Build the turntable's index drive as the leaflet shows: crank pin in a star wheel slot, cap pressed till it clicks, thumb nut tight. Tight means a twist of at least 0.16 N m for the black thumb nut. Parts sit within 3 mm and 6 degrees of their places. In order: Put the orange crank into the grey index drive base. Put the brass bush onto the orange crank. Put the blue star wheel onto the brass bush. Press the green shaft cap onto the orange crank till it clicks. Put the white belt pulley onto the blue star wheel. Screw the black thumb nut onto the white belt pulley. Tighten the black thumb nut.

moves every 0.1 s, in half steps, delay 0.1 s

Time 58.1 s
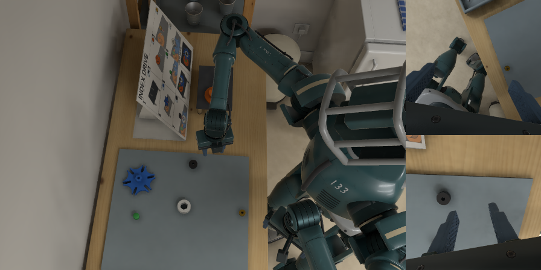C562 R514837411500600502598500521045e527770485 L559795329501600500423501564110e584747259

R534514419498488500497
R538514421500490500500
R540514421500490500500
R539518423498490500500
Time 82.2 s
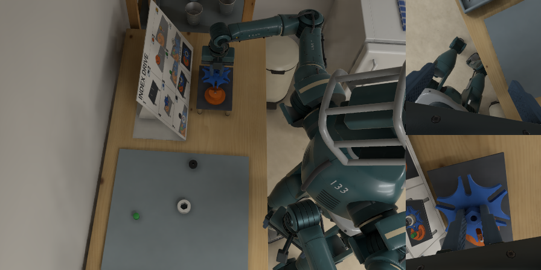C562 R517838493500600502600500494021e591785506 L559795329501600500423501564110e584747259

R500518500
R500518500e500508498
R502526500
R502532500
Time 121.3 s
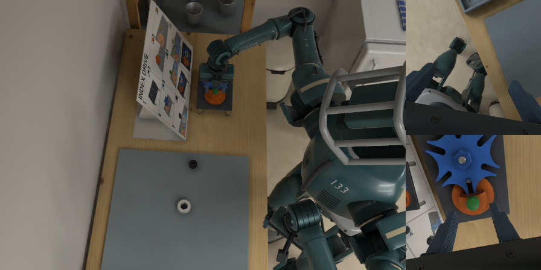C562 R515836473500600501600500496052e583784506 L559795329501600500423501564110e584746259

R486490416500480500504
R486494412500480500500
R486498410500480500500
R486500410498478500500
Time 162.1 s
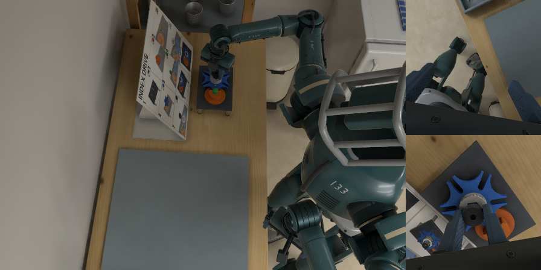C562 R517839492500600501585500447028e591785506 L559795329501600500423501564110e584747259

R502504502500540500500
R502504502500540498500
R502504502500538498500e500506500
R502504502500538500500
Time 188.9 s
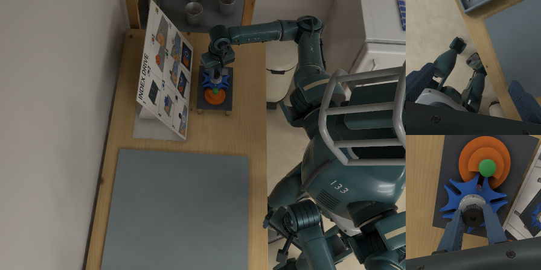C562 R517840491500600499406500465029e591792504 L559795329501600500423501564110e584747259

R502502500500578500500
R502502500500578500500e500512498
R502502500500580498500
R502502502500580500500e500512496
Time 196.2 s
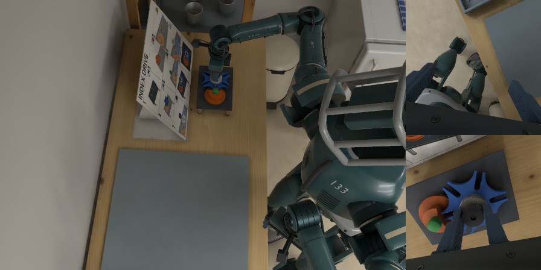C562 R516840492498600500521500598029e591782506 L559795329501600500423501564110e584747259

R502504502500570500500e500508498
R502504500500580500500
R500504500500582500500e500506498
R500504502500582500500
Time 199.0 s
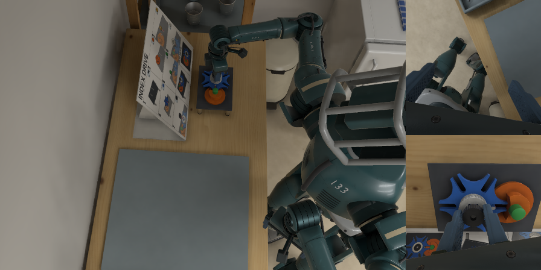C562 R518840492501600500517500401029e591788505 L559795329501600500423501564110e584747259

R502502502500530500500
R502502502500548498500e500506500
R502502502500564498500
R502502502500572500500e500510498
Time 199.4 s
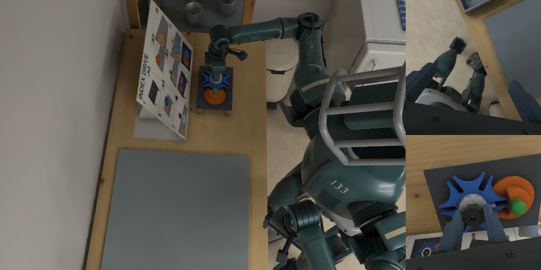C562 R518840491501600500498500400029e591788505 L559795329501600500423501564110e584747259

R500502502500574500500
R500502504500574500500e500508498
R500502504500576500497
R500502502500576500500e500510498
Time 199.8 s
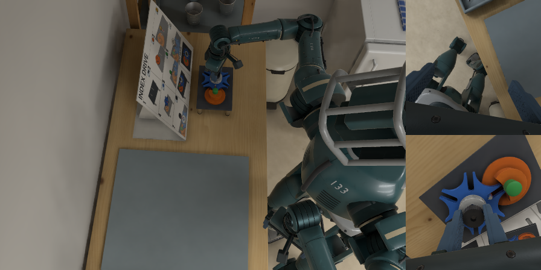C562 R518841491501600499450500414029e591790505 L559795329501600500423501564110e584747259

R502502502500572500500
R502502502500556500500
R502500502500538498500e500506498
R502500502500520498500
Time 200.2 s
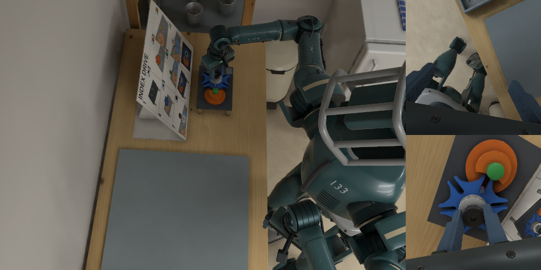C562 R517841490500600498415499447029e591791505 L559795329501600500423501564110e584747259

hold
R502500502502504500500
hold
hold
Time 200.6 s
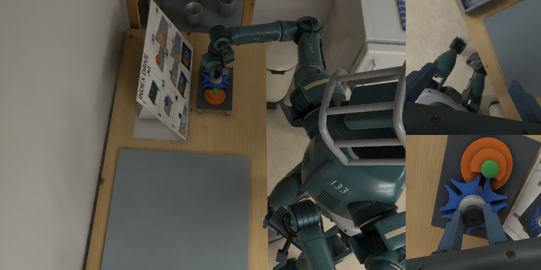C562 R517841490501600499411500455029e591792504 L559795329501600500423501564110e584747259

R502500502500500500504
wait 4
R502500502500514500500
R502500502500526500500
R502500502500528500500
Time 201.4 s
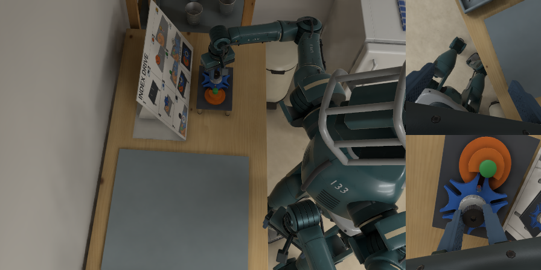C562 R517841490500600499408500460029e591792504 L559795329501600500423501564110e584747259

R502500502500524500500
R502500502500522500500
R502500502500522500500e498508498
R502500502500518500500
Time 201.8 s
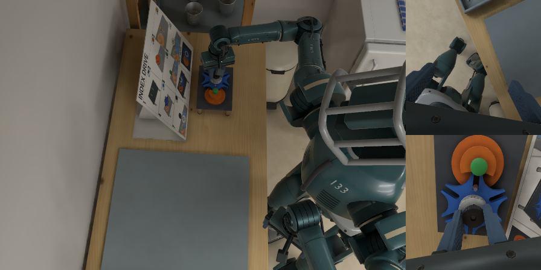C562 R517841490500600498403500475029e591792504 L559795329501600500423501564110e584747259

R502500502500512500500
hold
R502500500500504498500
hold
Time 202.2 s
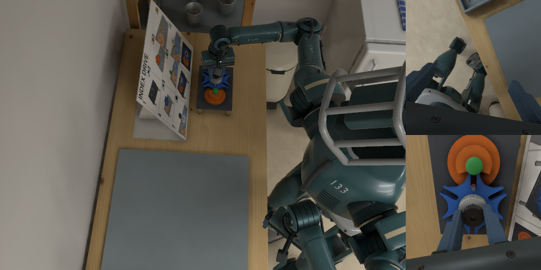C562 R517841491500600498402499482029e591793504 L559795329501600500423501564110e584747259

hold
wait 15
R502500500500500500515
hold
hold
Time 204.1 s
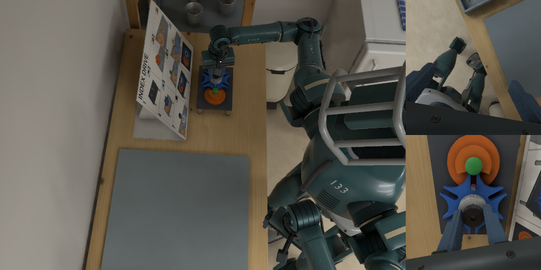C562 R517841491500600498401500483033e591793504 L559795329501600500423501564110e584747259

hold
R498500500500500500504
R498490500
R500478500500500500511
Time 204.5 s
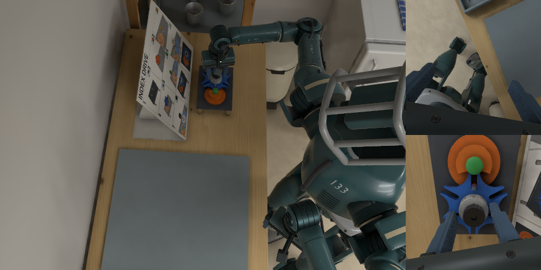C562 R517841491500600498401500483048e591793504 L559795329501600500423501564110e584747259

R504458500
R506444503500500500517e501468506
R512434503e505454509
R518432506500500498520e511450507
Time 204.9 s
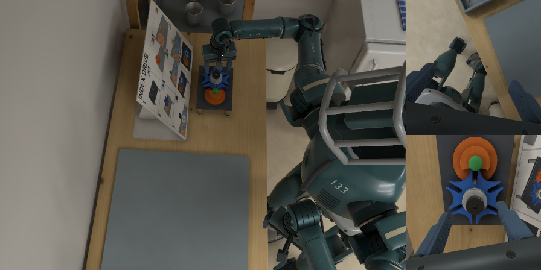C562 R518831491500600498401499483072e591790505 L559795329501600500423501564110e584747259

R525436508e520458504
R533442511500500500517e530456499
R543450512e541458494
R547452512500500500510e549452491
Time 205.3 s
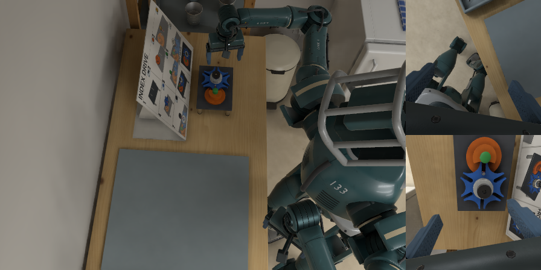C562 R524818493500600499401500483100e595781506 L559795329501600500423501564110e584748259

R545458512e547454486
R537464512500500500503e539458488 Le500494498
R525474510e527466489
R516484505
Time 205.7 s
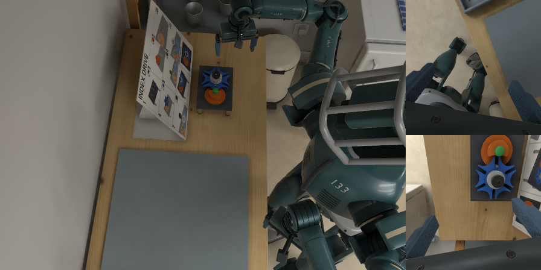C562 R532810495500600499401500483110e605771503 L559795329501600500423501564110e584747259

R508490503e509486495
hold
hold
hold
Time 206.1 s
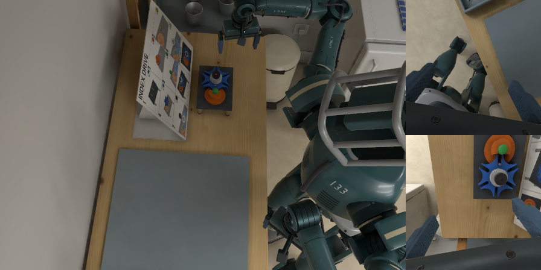C562 R534808496500600499401500483110e607768502 L559795329501600500423501564110e584748259

hold
hold
hold
hold
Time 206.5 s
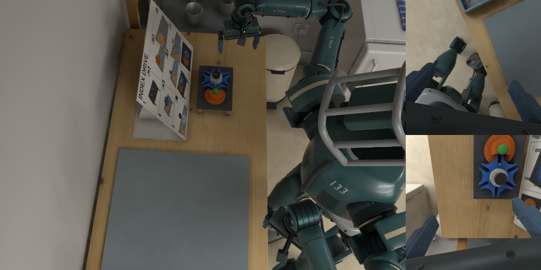C562 R534808496500600499401500483110e607768502 L559795329501600500423501564110e584748259

hold
hold
hold
hold
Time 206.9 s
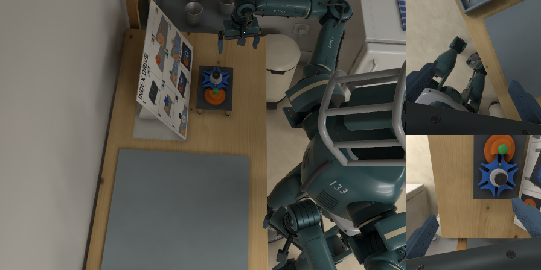C562 R534808496500600499401500483110e607768502 L559795329501600500423501564110e584748259

done
